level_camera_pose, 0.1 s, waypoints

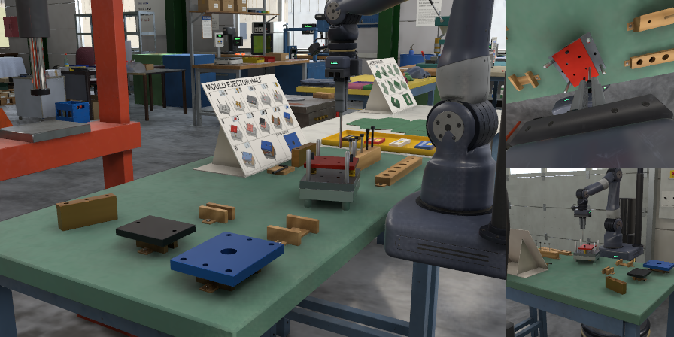R 214 173 1357, 1 100 0, 46 -1 89, 10. Base. Camera 1252, 0 23 97, 100 1 0
R553543589501600500546499589010 B500500500

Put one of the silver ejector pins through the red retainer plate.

R552544583500600500552500585000 B500501500
